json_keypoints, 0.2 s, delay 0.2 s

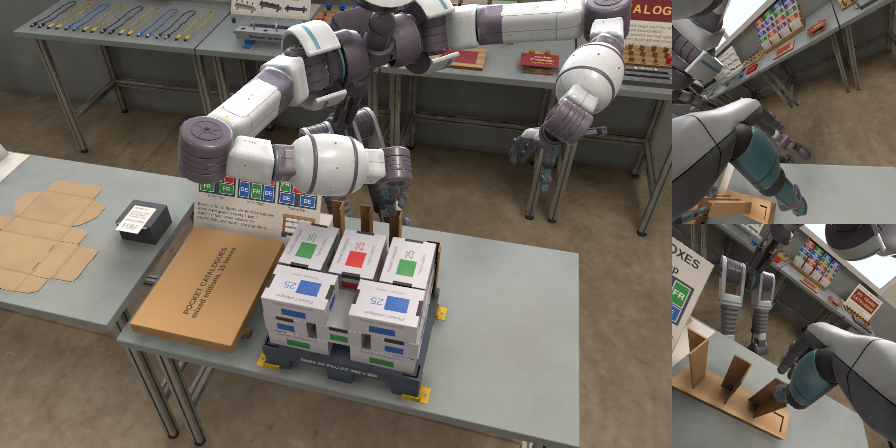R 404 -126 945, 0 0 -100, -71 70 0, 20, tips 22 38 153, 30 78 155, 6 78 154. L 561 207 1031, 1 -8 -100, 96 -28 3, 119, tips 22 14 152, 30 -130 153, 6 -130 155. Base. Camera 1468 -825 2035, -67 32 -67, 47 88 -5
{"right": {"points": [404.1, -126.4, 1064.6, 418.0, -140.4, 944.5, 389.8, -112.4, 944.6], "thumb": [21.6, 37.8, 153.4], "index": [29.9, 78.2, 154.9], "middle": [5.6, 78.0, 154.4]}, "left": {"points": [560.5, 216.6, 1150.3, 628.0, 187.9, 1032.7, 494.5, 226.2, 1028.8], "thumb": [21.8, 13.6, 151.7], "index": [30.1, -130.0, 153.5], "middle": [5.8, -130.1, 154.5]}, "base": [0.0, 0.0, 0.000]}

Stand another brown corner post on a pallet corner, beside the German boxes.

{"right": {"points": [405.0, -127.1, 1052.9, 418.9, -141.2, 932.9, 390.6, -113.1, 932.9], "thumb": [21.7, 38.1, 152.7], "index": [29.9, 78.3, 154.9], "middle": [5.7, 78.6, 154.7]}, "left": {"points": [560.8, 216.6, 1150.2, 628.2, 187.8, 1032.5, 494.7, 226.2, 1028.7], "thumb": [21.9, 13.7, 151.7], "index": [30.2, -129.5, 153.6], "middle": [5.9, -129.8, 154.4]}}
